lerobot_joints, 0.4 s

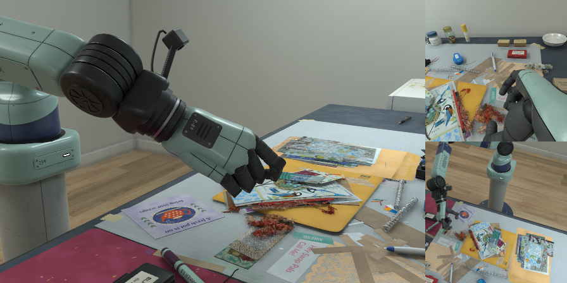R joints 64 77 76 82 -36 33 9, 663 -94 94, 4 68 -73, 100 -6 0, 30, tips 16 16 107, 16 79 108, 6 43 74, -10 41 66, -21 39 59. Camera 904 -578 288, -51 82 -26, 85 53 1
{"j1.pos": 64.1, "j2.pos": 77.1, "j3.pos": 75.8, "j4.pos": 81.9, "j5.pos": -36.4, "j6.pos": 32.5, "j7.pos": 8.7, "grip.pos": 31, "thumb_x.pos": 15.7, "thumb_y.pos": 16.0, "thumb_z.pos": 107.1, "index_x.pos": 15.8, "index_y.pos": 78.6, "index_z.pos": 107.5, "middle_x.pos": 6.2, "middle_y.pos": 43.4, "middle_z.pos": 74.1, "ring_x.pos": -10.0, "ring_y.pos": 40.7, "ring_z.pos": 66.3, "little_x.pos": -21.2, "little_y.pos": 39.4, "little_z.pos": 59.4}

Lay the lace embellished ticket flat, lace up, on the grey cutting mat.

{"j1.pos": 69.6, "j2.pos": 82.4, "j3.pos": 82.0, "j4.pos": 80.7, "j5.pos": -31.1, "j6.pos": 38.9, "j7.pos": 3.9, "grip.pos": 31, "thumb_x.pos": 15.7, "thumb_y.pos": 16.1, "thumb_z.pos": 107.1, "index_x.pos": 15.6, "index_y.pos": 78.7, "index_z.pos": 107.5, "middle_x.pos": 6.2, "middle_y.pos": 44.0, "middle_z.pos": 74.2, "ring_x.pos": -10.0, "ring_y.pos": 40.7, "ring_z.pos": 66.4, "little_x.pos": -21.6, "little_y.pos": 39.5, "little_z.pos": 58.5}
